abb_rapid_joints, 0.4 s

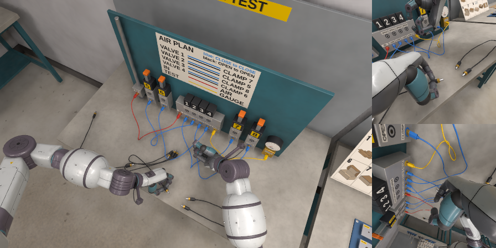R joints 90 45 -53 91 103 -65 134, 829 -90 975, 19 98 -3, -1 -3 -100, 8, tips 24 38 133, 26 79 136, 9 54 93. L joints 99 41 -86 124 39 -62 80, 628 -49 831, -6 -30 -95, -96 27 -2, 0, tips 24 -43 133, 27 -71 135, 9 -55 84. Torso joints 380. Base. Camera 467 -288 1949, 40 25 -88, 48 -87 -3
T_ROB_R: MoveAbsJ [89.6,45.2,-53.0,91.4,103.5,-65.0,133.7], vmax, fine, tool0;
T_ROB_R: g_MoveTo 8.5;
T_ROB_R: Set_thumb [23.8,37.7,133.1];
T_ROB_R: Set_index [26.5,79.1,135.8];
T_ROB_R: Set_middle [8.9,53.9,93.1];
T_ROB_L: MoveAbsJ [99.4,41.4,-85.8,123.7,39.0,-61.7,79.8], vmax, fine, tool0;
T_ROB_L: g_MoveTo 0.0;
T_ROB_L: Set_thumb [24.2,-42.7,133.3];
T_ROB_L: Set_index [27.1,-70.6,135.4];
T_ROB_L: Set_middle [8.6,-54.7,84.1];
Set_torso [379.7];
Set_base [0.0,0.0,0.0];

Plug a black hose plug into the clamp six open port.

T_ROB_R: g_MoveTo 8.7;
T_ROB_R: Set_thumb [23.3,37.0,133.1];
T_ROB_R: Set_index [26.7,79.0,136.1];
T_ROB_R: Set_middle [8.9,54.0,92.3];
T_ROB_L: MoveAbsJ [101.3,41.4,-85.1,123.0,41.5,-63.3,80.2], vmax, fine, tool0;
T_ROB_L: Set_thumb [24.2,-46.7,131.2];
T_ROB_L: Set_index [28.1,-66.6,133.4];
T_ROB_L: Set_middle [8.6,-54.7,83.2];
